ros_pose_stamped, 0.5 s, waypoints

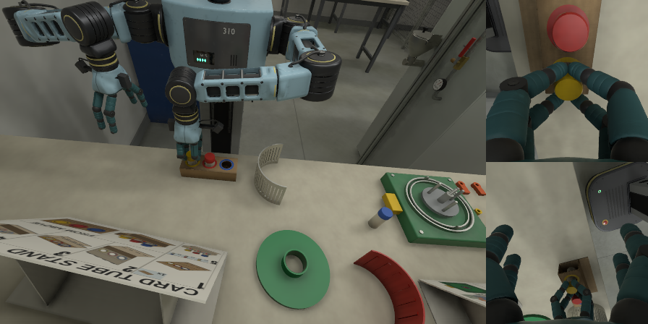R 344 -233 169, 0 0 -100, -95 32 0, 110, tips 18 -63 131, 19 63 131, -19 63 131, -19 -63 131. L 393 -47 76, 0 0 -100, 100 -1 0, 0, tips 19 8 130, 19 -7 131, -19 -10 130, -19 11 131. Base. Camera 842 79 574, -66 4 -75, -3 100 8
right_pose: {position: {x: 0.3441, y: -0.2327, z: 0.1687}, orientation: {x: -0.584, y: 0.812, z: 0.002, w: 0.000}}
right_gripper: {position: 0.1097}
right_thumb: {thumb_x: 0.0185, thumb_y: -0.0631, thumb_z: 0.1309}
right_index: {index_x: 0.0186, index_y: 0.0628, index_z: 0.1315}
right_middle: {middle_x: -0.0186, middle_y: 0.0626, middle_z: 0.1314}
right_ring: {ring_x: -0.0186, ring_y: -0.0632, ring_z: 0.1309}
left_pose: {position: {x: 0.3929, y: -0.0471, z: 0.0756}, orientation: {x: 0.711, y: 0.703, z: 0.001, w: 0.001}}
left_gripper: {position: 0.0000}
left_thumb: {thumb_x: 0.0191, thumb_y: 0.0082, thumb_z: 0.1302}
left_index: {index_x: 0.0186, index_y: -0.0068, index_z: 0.1307}
left_middle: {middle_x: -0.0186, middle_y: -0.0102, middle_z: 0.1302}
left_ring: {ring_x: -0.0186, ring_y: 0.0110, ring_z: 0.1312}
base: {forward: 0.0000, left: 0.0000, turn_left: 0.000}

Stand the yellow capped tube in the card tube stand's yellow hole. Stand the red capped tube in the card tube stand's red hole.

right_pose: {position: {x: 0.3441, y: -0.2329, z: 0.1687}, orientation: {x: -0.584, y: 0.812, z: 0.002, w: 0.000}}
right_gripper: {position: 0.1099}
right_thumb: {thumb_x: 0.0184, thumb_y: -0.0630, thumb_z: 0.1307}
right_index: {index_x: 0.0186, index_y: 0.0636, index_z: 0.1312}
right_middle: {middle_x: -0.0186, middle_y: 0.0633, middle_z: 0.1310}
right_ring: {ring_x: -0.0186, ring_y: -0.0632, ring_z: 0.1306}
left_pose: {position: {x: 0.3932, y: -0.0470, z: 0.0730}, orientation: {x: 0.711, y: 0.703, z: 0.001, w: 0.001}}
left_gripper: {position: 0.0246}
left_thumb: {thumb_x: 0.0186, thumb_y: 0.0253, thumb_z: 0.1312}
left_index: {index_x: 0.0186, index_y: -0.0244, index_z: 0.1313}
left_middle: {middle_x: -0.0186, middle_y: -0.0254, middle_z: 0.1313}
left_ring: {ring_x: -0.0186, ring_y: 0.0251, ring_z: 0.1312}
base: {forward: 0.0000, left: -0.0001, turn_left: 0.000}
